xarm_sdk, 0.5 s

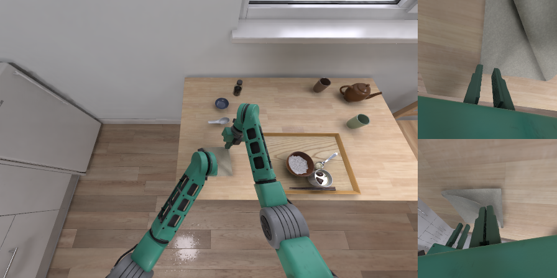R 477 -92 44, -28 26 -92, 11 -95 -30, 1. L 351 20 20, 0 0 -100, -6 -100 0, 20. Base. Head 0 69. Camera 256 0 744, 36 0 -93, 0 -100 0
right.set_servo_cartesian([477.1, -92.3, 44.3, -162.1, 14.0, 11.0])
right.set_gripper_position(11)
left.set_servo_cartesian([351.2, 20.2, 20.2, -179.8, 0.2, -3.3])
left.set_gripper_position(163)
base.move(0.0, 0.0, 0.0)
head.move(0.0, 68.7)

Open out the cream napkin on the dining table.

right.set_servo_cartesian([476.5, -92.3, 43.5, -162.1, 14.0, 10.9])
right.set_gripper_position(40)
left.set_servo_cartesian([350.2, 20.0, -3.2, -180.0, 0.0, -3.3])
